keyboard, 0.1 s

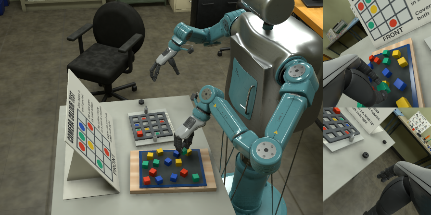R 35 946 1514, 10 99 3, -95 11 -30, 96, tips 15 -12 123, 21 106 124, 4 106 125. L 94 939 1007, 0 100 0, 77 0 64, 8, tips 15 -30 124, 16 -60 125, 6 -45 67. Base. Camera 1024, 1 60 80, 100 -2 0

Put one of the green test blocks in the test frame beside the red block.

L> a17 w18 e3 x8 middle 0 0 -1
